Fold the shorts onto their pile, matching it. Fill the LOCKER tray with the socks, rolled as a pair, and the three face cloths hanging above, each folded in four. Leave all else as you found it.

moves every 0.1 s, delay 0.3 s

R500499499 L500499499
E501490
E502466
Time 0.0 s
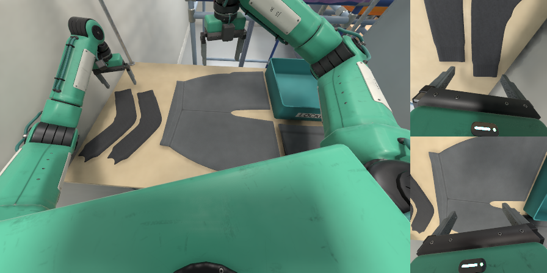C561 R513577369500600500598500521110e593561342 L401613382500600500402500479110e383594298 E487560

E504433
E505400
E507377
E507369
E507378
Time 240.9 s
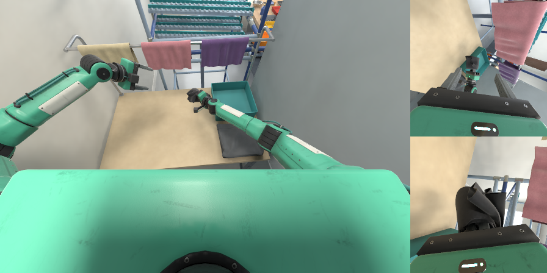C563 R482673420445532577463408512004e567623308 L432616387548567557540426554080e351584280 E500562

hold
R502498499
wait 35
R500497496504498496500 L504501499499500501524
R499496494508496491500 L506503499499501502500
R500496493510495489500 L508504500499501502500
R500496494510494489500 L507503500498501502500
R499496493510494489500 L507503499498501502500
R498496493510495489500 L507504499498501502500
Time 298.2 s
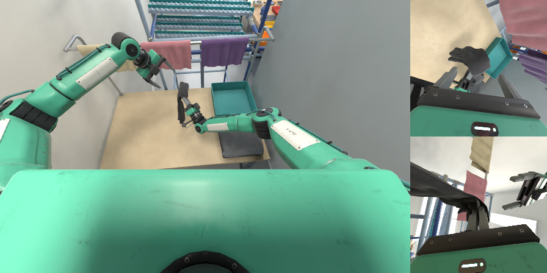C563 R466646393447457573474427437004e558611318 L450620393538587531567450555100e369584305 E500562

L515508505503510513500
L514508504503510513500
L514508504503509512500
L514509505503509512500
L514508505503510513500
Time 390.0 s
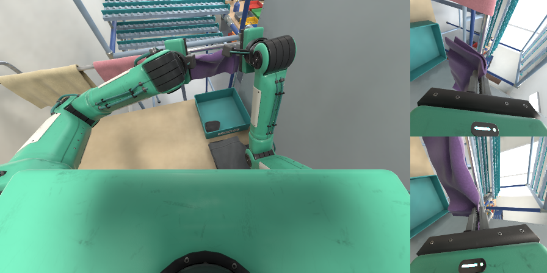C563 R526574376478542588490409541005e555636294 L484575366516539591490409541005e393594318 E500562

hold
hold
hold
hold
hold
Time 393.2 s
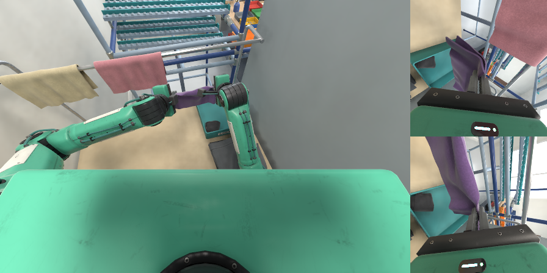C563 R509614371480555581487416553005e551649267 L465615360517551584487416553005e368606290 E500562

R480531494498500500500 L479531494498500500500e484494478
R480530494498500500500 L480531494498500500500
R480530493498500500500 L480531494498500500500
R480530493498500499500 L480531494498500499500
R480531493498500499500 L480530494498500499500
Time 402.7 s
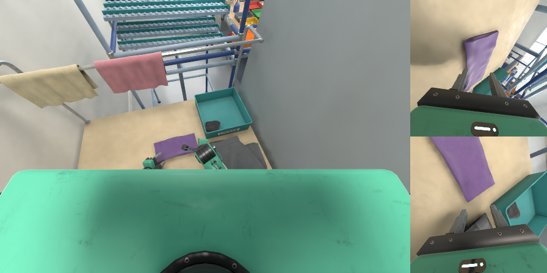C563 R492686329487585552505448586056e553654226 L437691314520562576484426565050e353611238 E500562

L501490513502499501500e500500509
L501485520503498501500e500499514
L501480527504497501500e500499516
L502475532505497501500e501500518
L502470536505497502500e501499521
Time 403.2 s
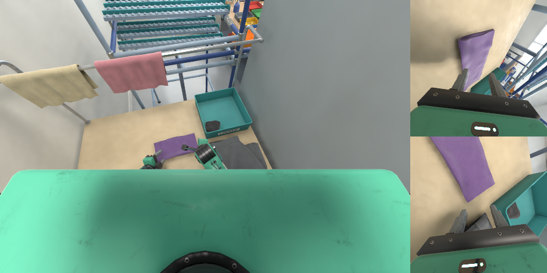C563 R492686329487585552505448585056e553654226 L437688318518561577483425564050e353611240 E500562

L502464539505497502500e501497524
L503459541505496502500e502496526
L503455541505496502500e502494529
L504451540505497502500e502492530
L504448538505497503500e502490531
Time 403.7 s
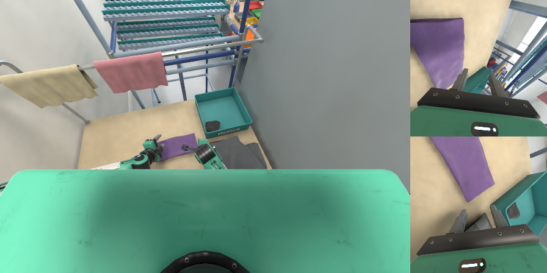C563 R492686328487585552505448585056e553654226 L437673337512554583482419556050e353611251 E500562

L505445535505498503500e502487532
L505443531504498503500e502485531
L506443527504499503500e502483530
L506443522503499504500e502481530
L506445517503500504500e502480527
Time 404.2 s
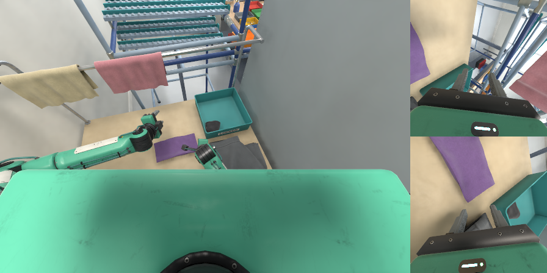C563 R492686328487585552505448585056e553654226 L439646358505547588483414547050e355606267 E500562

L507447514503500504500e502480525
L506450510502500505500e503479524
L506454506501501505500e502479521
L506458504501501504500e500480517
L505463501502501504500e501481514
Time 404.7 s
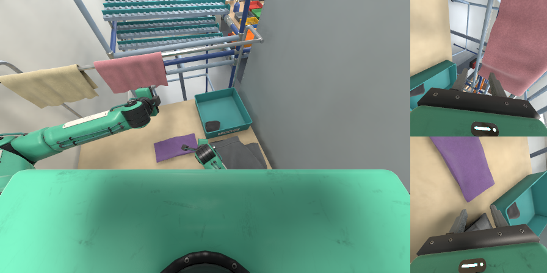C563 R492686328487585552505448585056e553654225 L442617369501543590489410543050e356595282 E500562

L504469499501501504500e501483512
L503475499501501503500e501486509
L503480499501501503500e501490507
L503486498e501493505
L502492498
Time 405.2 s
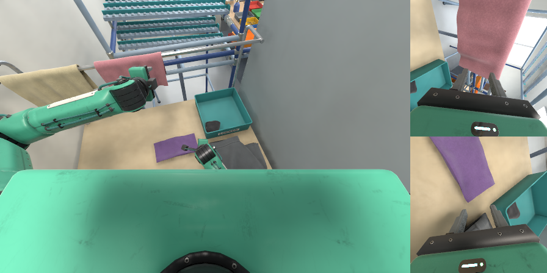C563 R492686328487585552505448585056e553654225 L444597371500541591497409541050e357585291 E500562

hold
hold
hold
L502499499e502508499
Le505522496
Le509532494
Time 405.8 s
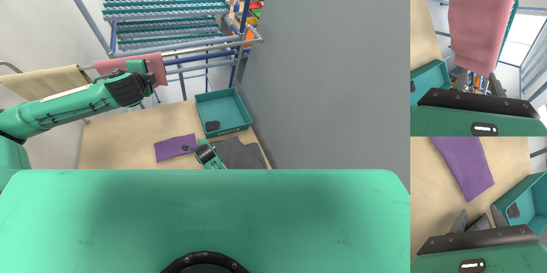C563 R492686328487585552505448585056e553654225 L444592370499541591499409541050e357581293 E500562

L501499498500500501500e511535493
Le513536492
L502499499e515537492
Le518537492
Le521538492
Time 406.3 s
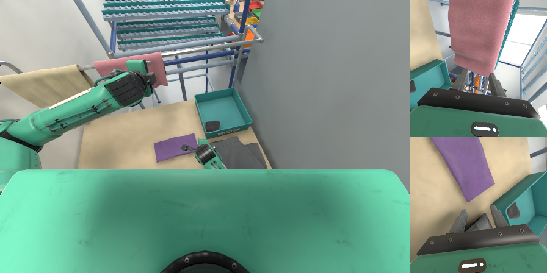C563 R492686328487585552505448585056e553654225 L444592370500541591500409541050e360593291 E500562

Le524538491
Le527538491
Le531538490
Le534537490
Le537536489
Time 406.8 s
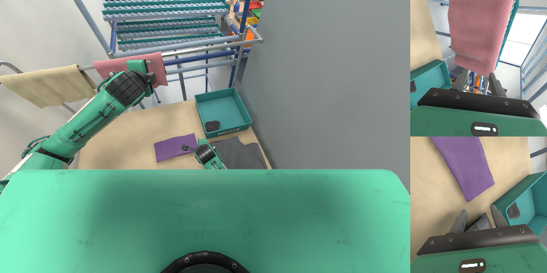C563 R492686328487585552505448585056e553654225 L445592370500541591500409541050e371613286 E500562

L501499499e531527492
Le516514496
hold
hold
B500500502
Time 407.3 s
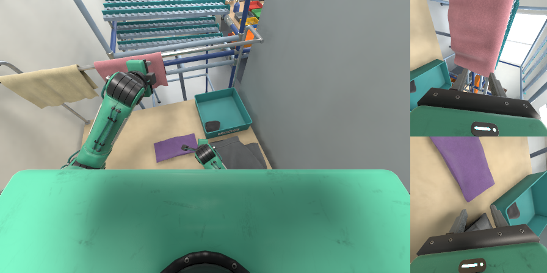C563 R491686328487585552505448585056e553654225 L444592370500541591500409541050e388631281 E500562

B500501512
B500502529
L500499498 B500503546
R499499499 B500503556
B500503557
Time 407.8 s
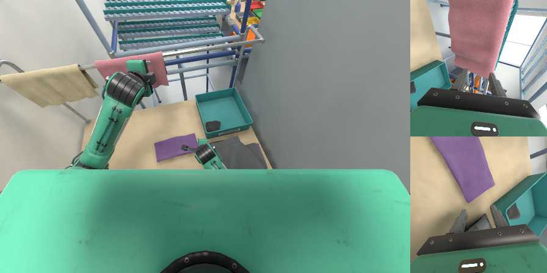C563 R491686328487585552505448585056e553654226 L444592370499541591500409541050e388632280 E500562

B500503551
B500502538
B500501519
hold
hold
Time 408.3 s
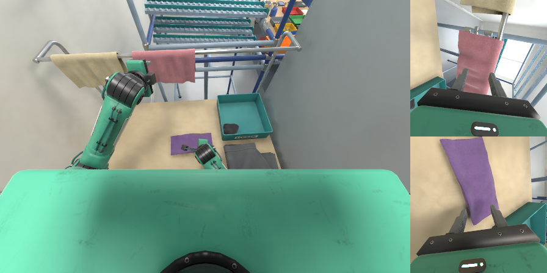C563 R492686328487585552505448585056e553654226 L444592370499541591500409541050e388632279 E500562

hold
hold
hold
R501500499500501500500
R503502501498504502500e501501505
